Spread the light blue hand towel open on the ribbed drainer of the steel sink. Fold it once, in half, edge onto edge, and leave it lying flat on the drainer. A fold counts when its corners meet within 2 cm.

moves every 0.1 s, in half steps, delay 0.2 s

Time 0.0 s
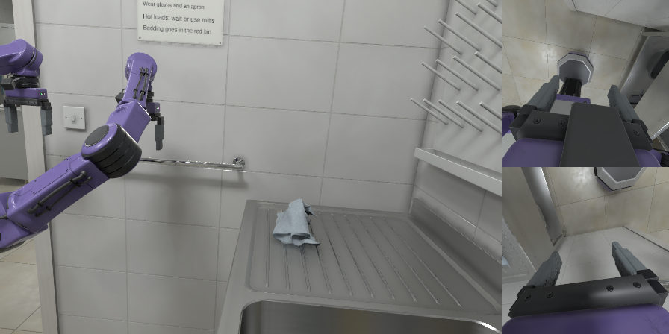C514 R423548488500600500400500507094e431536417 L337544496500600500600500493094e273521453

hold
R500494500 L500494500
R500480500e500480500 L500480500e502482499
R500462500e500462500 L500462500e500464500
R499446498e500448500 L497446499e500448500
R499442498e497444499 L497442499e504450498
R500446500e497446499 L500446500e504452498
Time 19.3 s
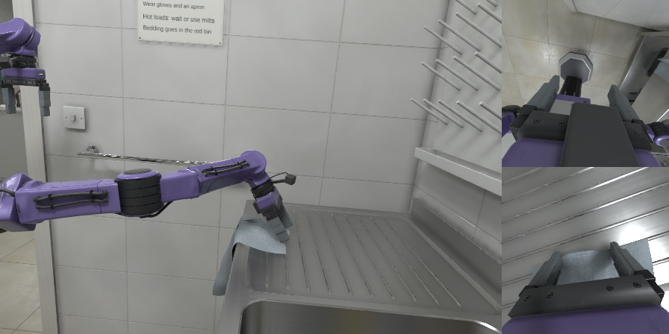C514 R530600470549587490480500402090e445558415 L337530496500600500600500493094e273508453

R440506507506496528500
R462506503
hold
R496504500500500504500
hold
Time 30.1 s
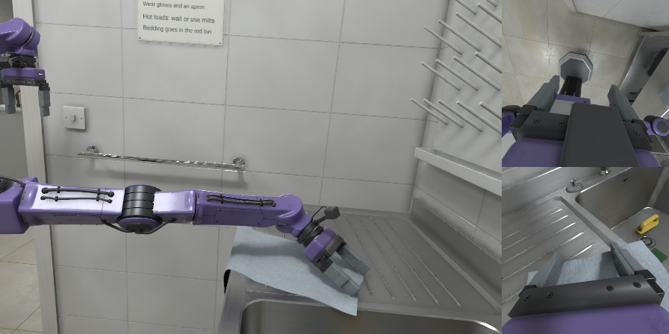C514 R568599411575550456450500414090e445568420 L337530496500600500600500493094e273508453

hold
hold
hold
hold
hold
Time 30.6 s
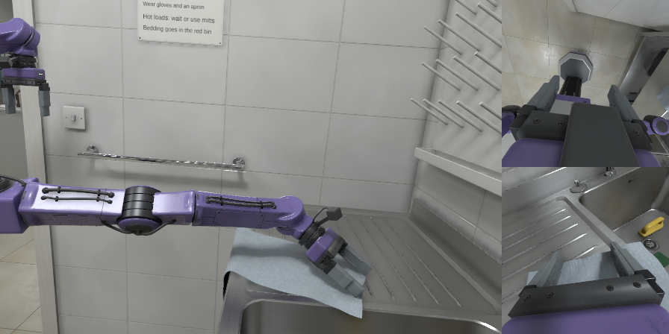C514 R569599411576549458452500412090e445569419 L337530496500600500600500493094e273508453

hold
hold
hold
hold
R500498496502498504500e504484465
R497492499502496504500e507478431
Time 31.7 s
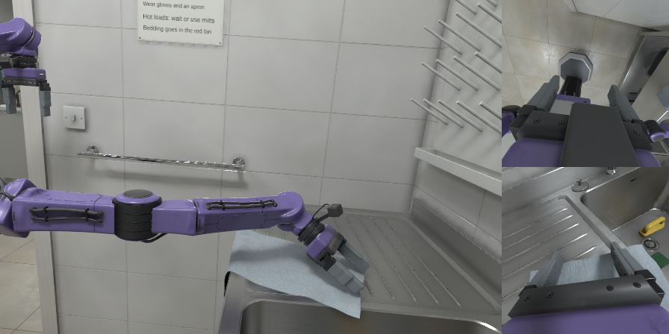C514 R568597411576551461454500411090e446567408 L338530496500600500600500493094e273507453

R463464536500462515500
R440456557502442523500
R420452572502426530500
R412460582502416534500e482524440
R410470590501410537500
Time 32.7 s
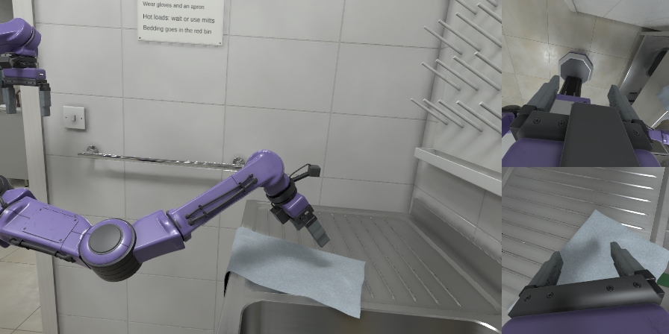C514 R541584437556579525545497411090e443575387 L338530496500600500600500493094e273508453

R430536579475410528500
R442530562480426524500
R465518535489456514500
R486506513
hold
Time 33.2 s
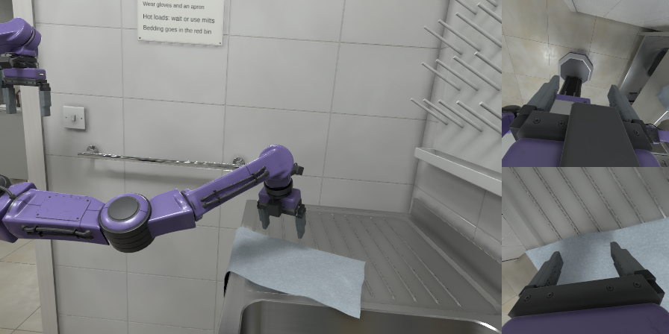C514 R526591455516593534591500458090e446566400 L338530496500600500600500493094e273508452

hold
hold
R496514486
R492530473
R491538465
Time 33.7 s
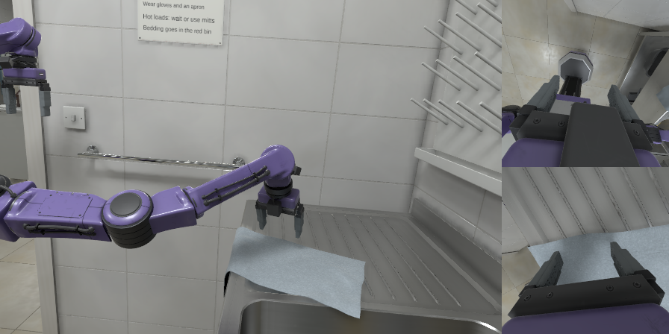C514 R526592455515593534591500459090e446566400 L337530496500600500600500493094e273508453

R492538471
R495534483
R499532494
R516520502507510497500
R536508506514520492500
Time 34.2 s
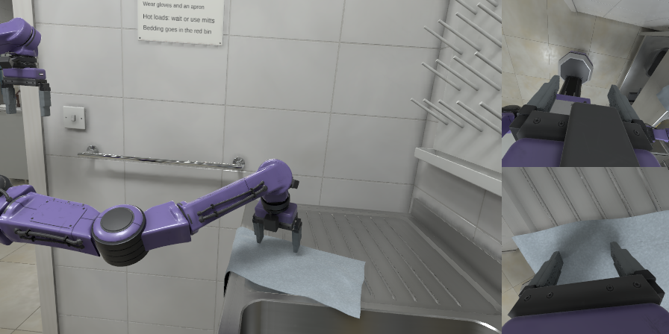C514 R524600449515593534591500459090e444571392 L338530496500600500600500493094e273508453

R547502508519528489500
R552502510520530487500
R551502511520530487500
R549502511519532487500
R546504515514532487500
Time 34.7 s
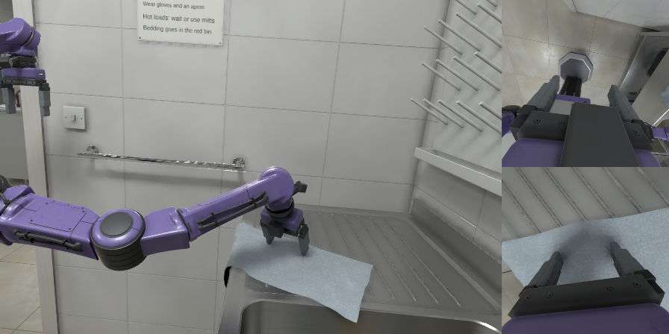C514 R532600451527587541584500445090e444573392 L337530496500600500600500493094e273508453

R544504516512534488500
R539504518510536489500
R537504519510536489500
R535504520508536488500
R532504519509534490500
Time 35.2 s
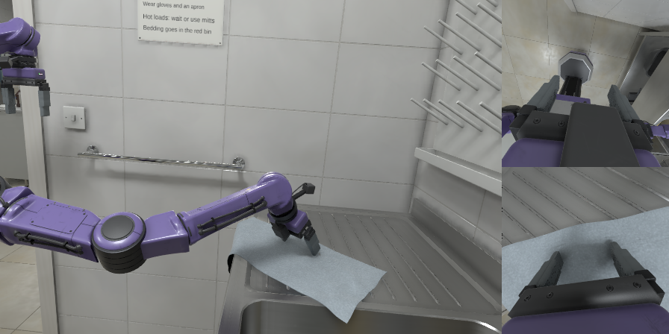C514 R542600454547578540565500424090e444575393 L337530496500600500600500493094e273508453

R523504514506524493500
hold
R507506501501504497500
hold
hold
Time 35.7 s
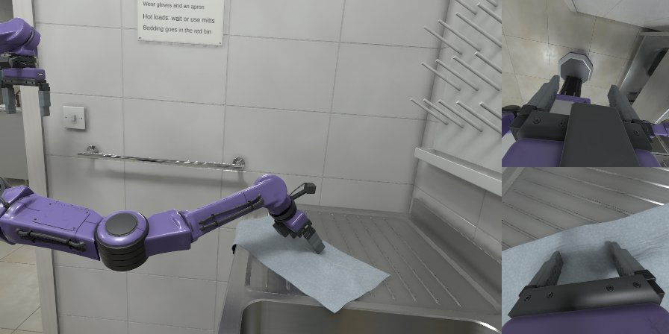C514 R546600457557574535552500415090e444575395 L337530496500600500600500493094e273508453

hold
R502506499
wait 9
R510506502499514498500
R518504505502530495500
R522504510503540492500
R523504512503542492500
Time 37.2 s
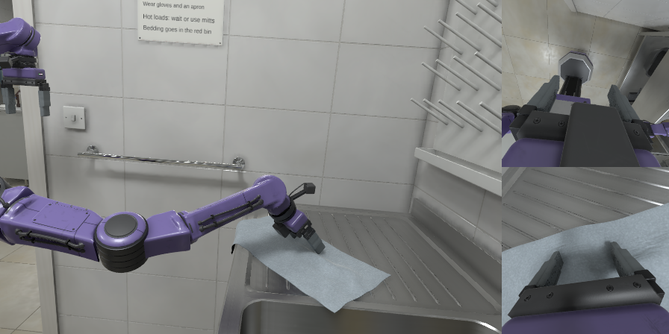C514 R547600457560573533548500413090e445574395 L337530496500600500600500493094e273508453

R522504510502542490500
R518504507502542490500
R516504506502542490500
R515506504500542491500
R513506505499542492500
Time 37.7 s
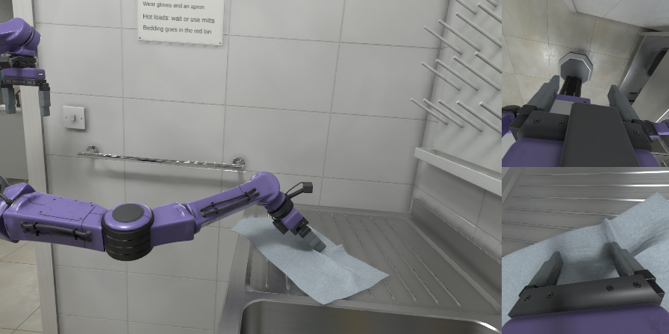C514 R551599460572568514519500402090e446570402 L337530496500600500600500493094e273508453

R511506504498542490500
R511506504500542489500
R508506503500540489500
R505506502499528494500
R503506501
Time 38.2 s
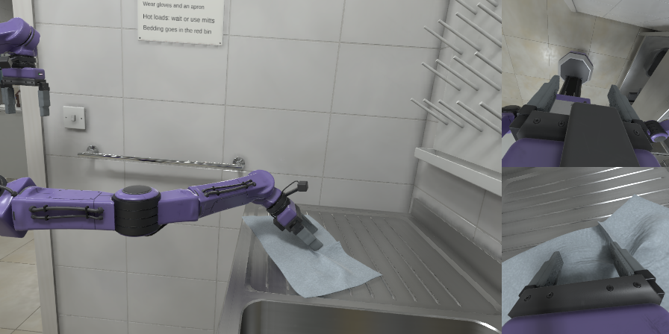C514 R553599461578562493490500400090e446565411 L337530496500600500600500493094e273508453

hold
R501506497501502502500
hold
R502506499
hold
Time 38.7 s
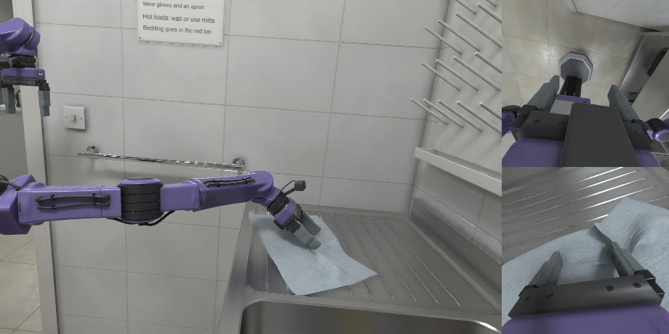C514 R553599461578560483479500402090e445562418 L337530496500600500600500493094e273508453

hold
R511506510498502495500
R520506522497502488500
R527506532496500482500
R525506533496500482500
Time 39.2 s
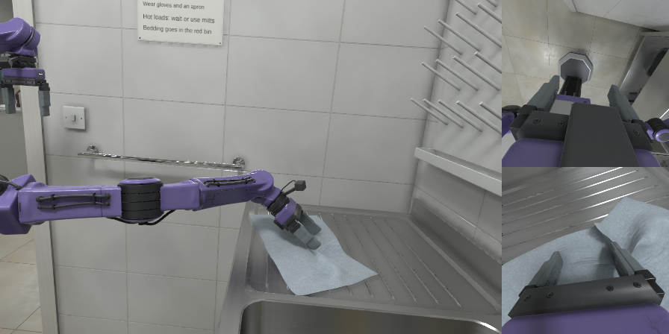C514 R554599462579558482478500402090e444562423 L337530495500600500600500493094e273508453

R518506525
hold
hold
hold
hold
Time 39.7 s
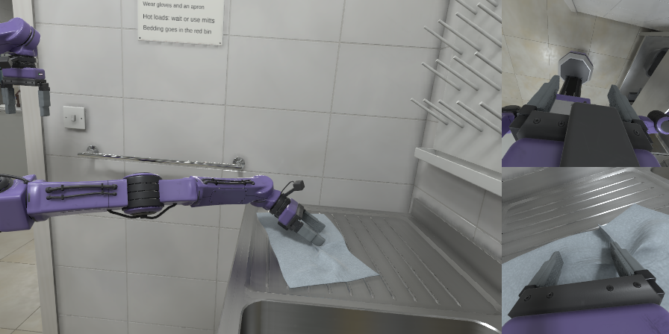C514 R558599467585550481478500403090e441564433 L337530496500600500600500493094e273508453

R499480498502494504500
R494456492501488506500
R493440475501478508500
R493444455501470508500
R497460434502462510500
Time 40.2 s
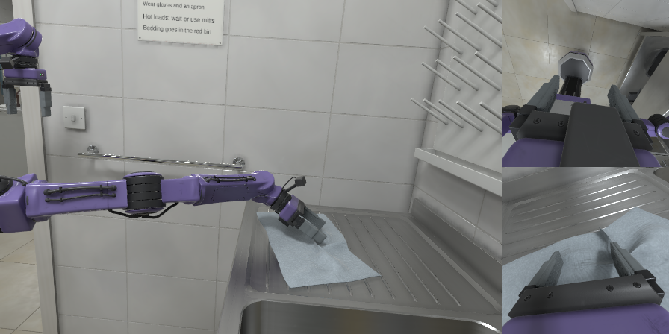C514 R558593466584553486484499401090e444560423 L338531496500600500600500493094e273508453

R501476419500456511500e503578378
R503492407499450512500
R504500400497446512500
R501510399496442515500
R502518405495444518500
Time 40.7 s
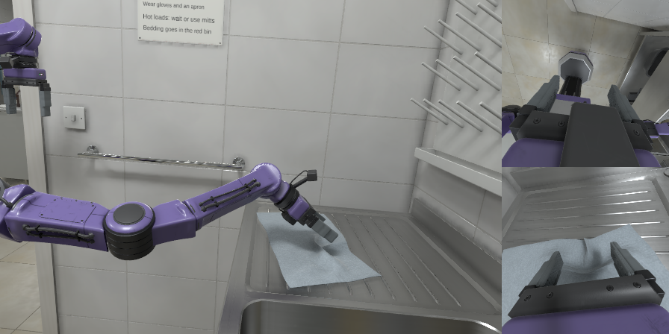C514 R557588450579560511514500401090e445572401 L338530496500600500600500493094e273508453

R500516436497460512500
R501510471
hold
hold
hold
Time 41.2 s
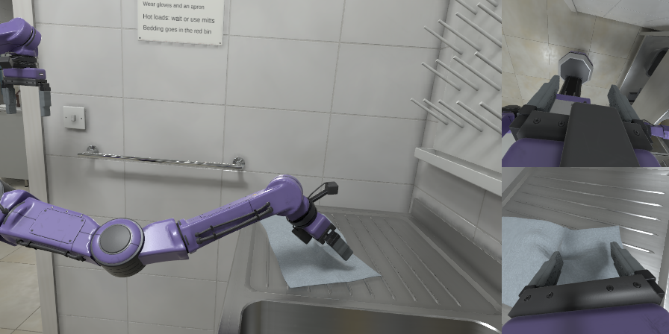C514 R557591435566567533544501410090e444577393 L338530496500600500600500493094e273508453

hold
hold
R507522495500514500500
R509542490500526500500
R509552490500526500500
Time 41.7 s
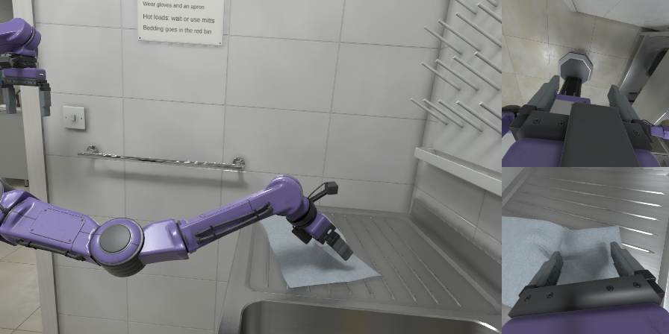C514 R558591435567567532542500409090e444577393 L338530496500600500600500493094e273508452

R504544494500516500500
R493528490499516503500
R480514485499522503500
R472506477500530504500
R472506475501532506500
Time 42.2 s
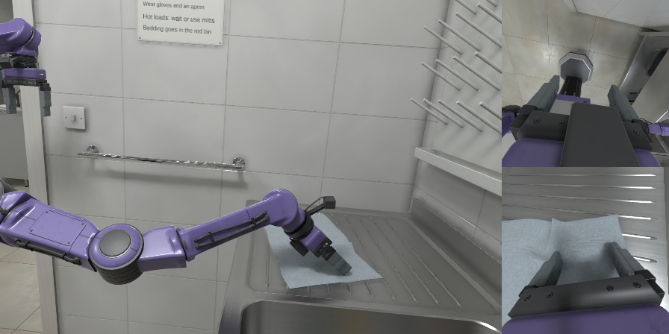C514 R558599433571567521528500404090e443580392 L337530496500600500600500493094e273508452

R472506477500532509500
R472506477500530509500
R470506476500530509500
R472506477501530506500
R482506484500522504500
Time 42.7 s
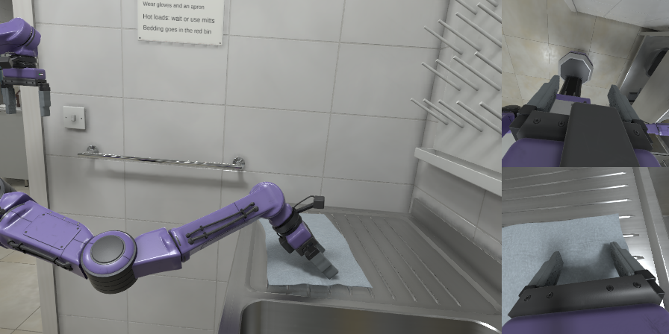C514 R551599428571570502503500400090e441582387 L337530496500600500600500493094e273508453

hold
hold
hold
R493476505502498504495
R485450515501494502490
R473434543500492500500
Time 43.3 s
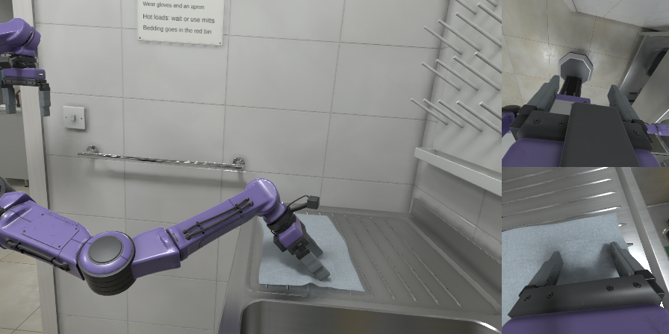C514 R549599426570571495494500400090e441581386 L337530496500600500600500493094e273508453

R463442569499492498496
R452454600500494496500
R448466621500494496495
R444472632499494494500
R443474634499494494495
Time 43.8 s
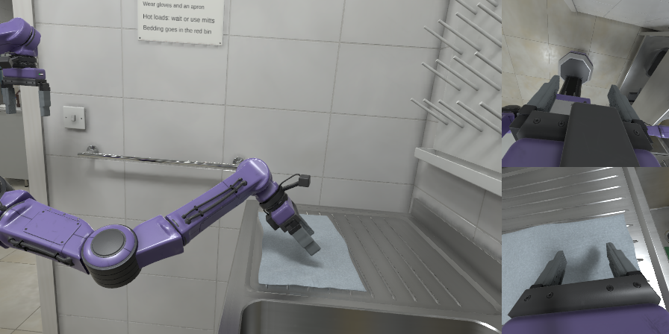C514 R541588440571570499499500400071e443577389 L337530496500600500600500493094e273508452

R445478633499494494500
R449486634500494496500
R456498633501494497500
R460510633
R465518633500494500500
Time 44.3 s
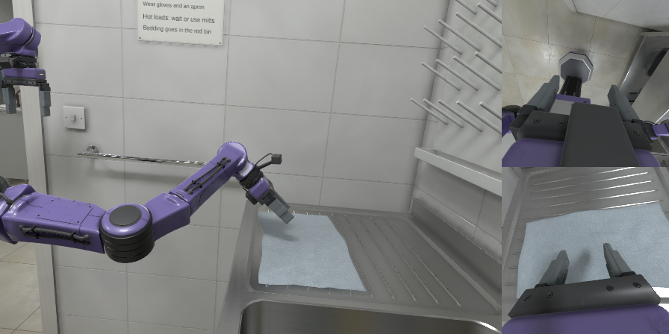C514 R530583470574567502503500400066e446568403 L337530496500600500600500493094e273508452

R467524634500496500496
R469528634500496500500
R472528626502496499500
R481520587
R490508542
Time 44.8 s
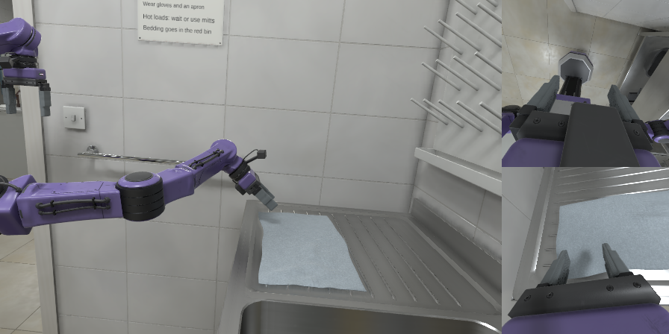C514 R522588500574567504506499400062e443557426 L337530496500600500600500493094e273508452

R497500508501498502500
R501498497
hold
hold
hold
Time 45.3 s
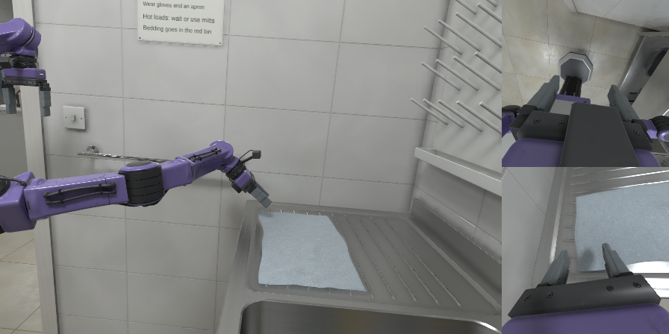C514 R520590508574567505507500400062e441556431 L338530496500600500600500493094e273508452

hold
hold
hold
R495522502500502500500
R490546502
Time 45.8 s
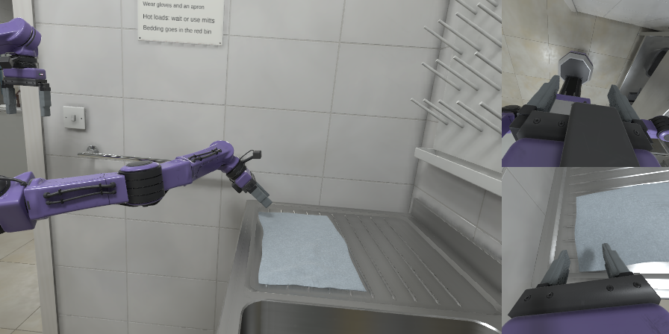C514 R520590508574567505507500400062e441557431 L338530496500600500600500493094e273508453

R490558502500504500500
R496550500
R498530501
R498514501
hold
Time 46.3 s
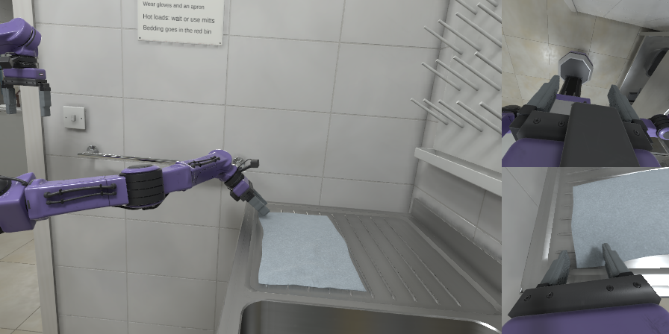C514 R519598509574567504505500400062e441559431 L338530496500600500600500493094e273508452

hold
hold
R500504500500500500460
R500504500501500502460
R502504499501500502460
R503504501501500502490
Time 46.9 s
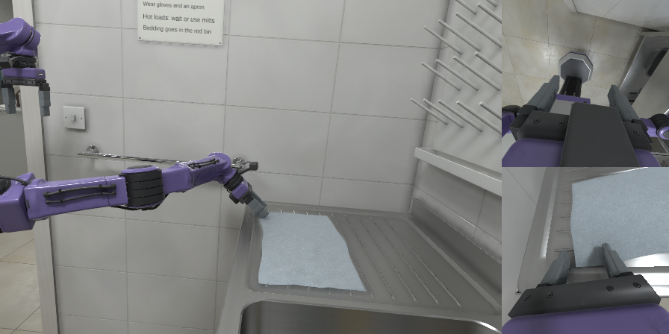C514 R519599509575566504505499400044e441559431 L337530496500600500600500493094e273508453

R503504501500500500490
R501504502500500500490
R500504500500500500495
hold
hold
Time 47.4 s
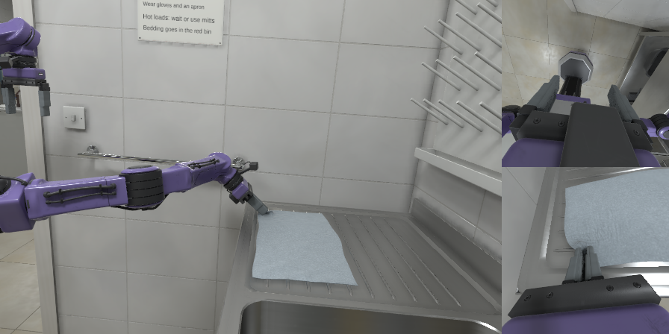C514 R519599509575567504505500400003e441559431 L337530496500600500600500493094e273508453

hold
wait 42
R500484491
R502462484
R500442476
R497436473
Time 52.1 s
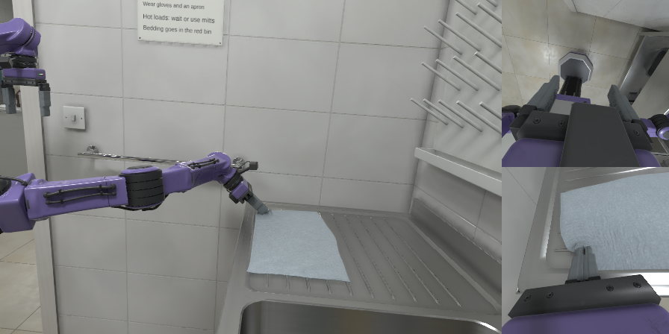C514 R519598508575567504505500400003e442559431 L337530496500600500600500493094e273508452

R496436467
R499436463
R499438457500502500500
R500440454
R498442451500502500500
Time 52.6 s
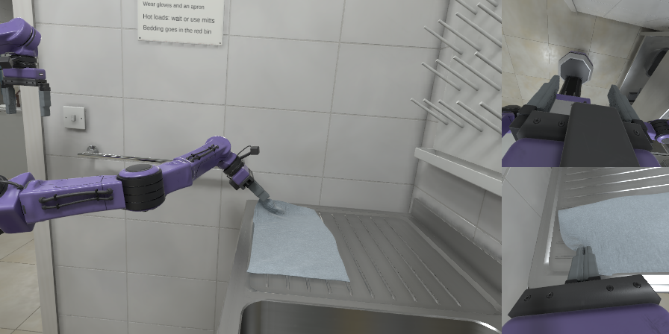C514 R518583500574567504505500400003e444557422 L337530496500600500600500493094e273508453

R499446448500502500500
R499452444500504500500
R498460440
R497466434500504500500
R496470427500504500500
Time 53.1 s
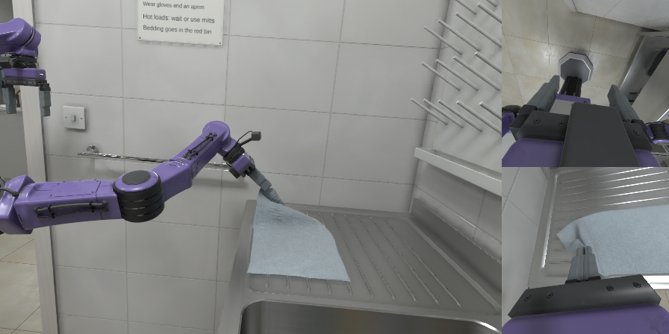C514 R518572490574567503504500400003e445559415 L337530496500600500600500493094e273508453

R497476423498506501500
R497482423
R496490425498504501500
R497498429500504500500e496538456
R497508429
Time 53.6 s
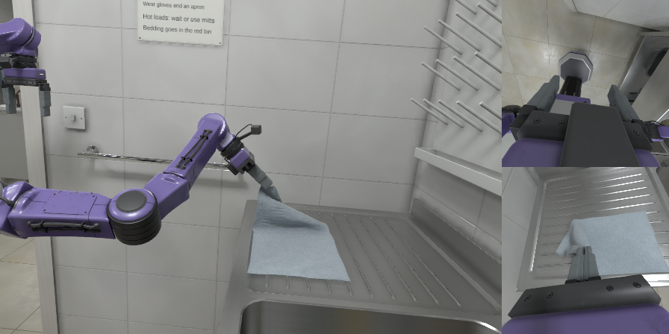C514 R517566473574567501501500400003e446566405 L337530496500600500600500493094e273508453

R496512432499504498500
R496510451
hold
R500502496498502501500
hold
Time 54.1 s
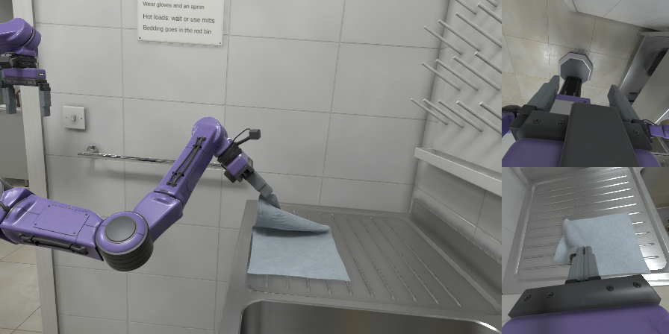C514 R517568459575567500499501400003e444576395 L338530496500600500600500493094e273508453

hold
hold
hold
R498498501
hold
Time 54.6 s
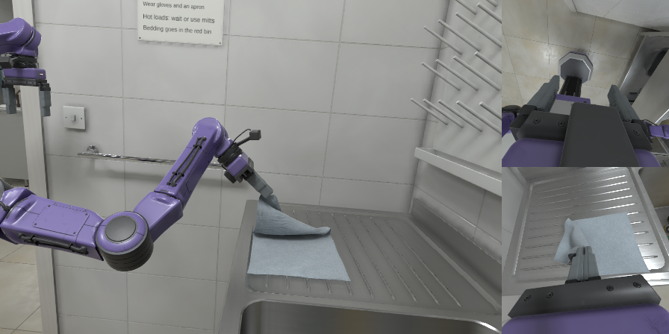C514 R517568459574567499498500400003e445575396 L337530496500600500600500493094e273508453

hold
R497512484
R497524469
R496534456500502500500
R496534456
R497536458500502500500
R496536460500502500500
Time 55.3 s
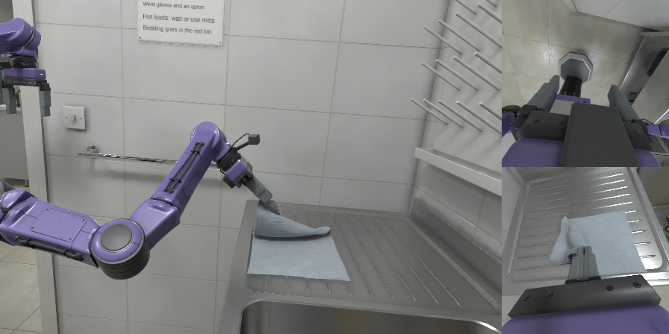C514 R516572454574567498498500400003e443581391 L338530496500600500600500493094e273508453

R497540462500504500500
R497542462
R495544465500504500500
R496544467
R497546469500504500500
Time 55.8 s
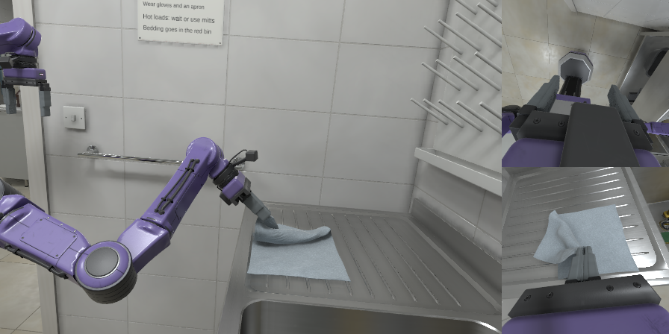C514 R515581445575567497496500400003e438588384 L337530496500600500600500493094e273508453

R498542470500504500500
R497530479
hold
hold
hold
